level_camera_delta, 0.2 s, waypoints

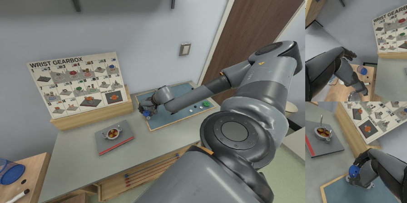R -39 517 416, 0 100 2, -85 -1 53, 42, tips 17 17 123, 26 74 125, 6 76 125, -13 42 57. L -438 169 120, 0 100 0, 88 0 -47, 96, tips 17 13 122, 29 -106 123, 6 -107 125, -18 -107 121. Base. Head -38 45. Camera 601, 0 71 71, 100 0 0

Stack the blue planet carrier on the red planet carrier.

R410480470501494501485t502525494i499488498m500485496r500500500 L500501499500502500500 B500500500
